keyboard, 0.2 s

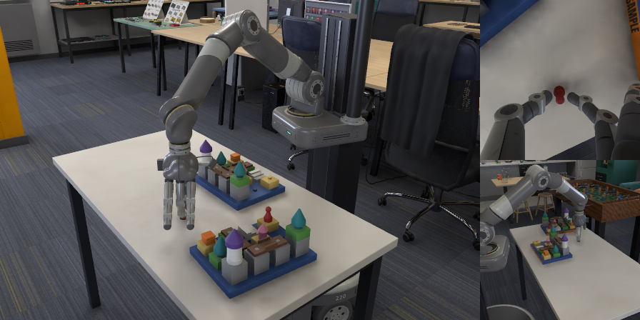R -167 648 1077, 0 100 -6, 4 -6 -100, 27, tips 0 -27 176, 30 122 159, 0 24 178, -30 124 157. Base. Camera 684, 0 42 91, 100 0 0

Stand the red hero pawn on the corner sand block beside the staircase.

> ring 0 -2 1
